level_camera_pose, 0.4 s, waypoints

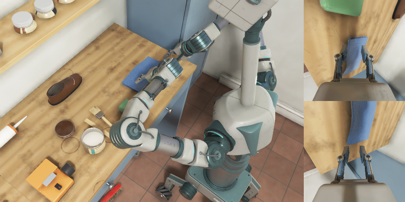R 137 979 913, -48 83 29, -72 -56 41, 30. L 13 983 759, -49 83 28, -74 -56 38, 40. Camera 1052, 4 82 56, 100 -5 0
R534745478452583529428444541030 L503746440451583528426444538040

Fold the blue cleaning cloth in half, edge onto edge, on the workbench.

R541737484460591508410460517030 L501741444460592504408460505049
